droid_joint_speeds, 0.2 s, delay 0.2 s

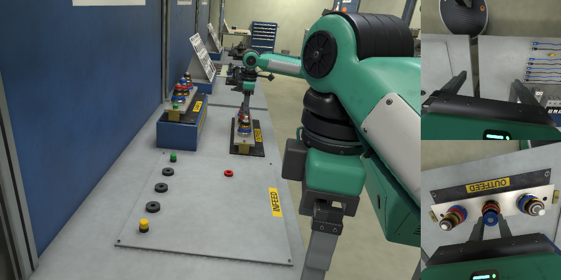R joints 77 82 -71 89 88 -96 -3, 514 -624 124, 0 0 -100, -16 99 0, 31. L joints 121 86 -82 133 -60 115 -125, 320 387 293, 0 -1 -100, 0 100 -1, 110. Torso joints 605. Camera 380 703 537, 19 -90 -40, -97 -24 7

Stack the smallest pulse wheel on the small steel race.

[-0.02, 0.00, -0.01, 0.00, 0.00, 0.02, 0.00, 1.00, 0.00, 0.00, 0.00, 0.00, 0.00, 0.00, 0.00, 0.00, 0.000]
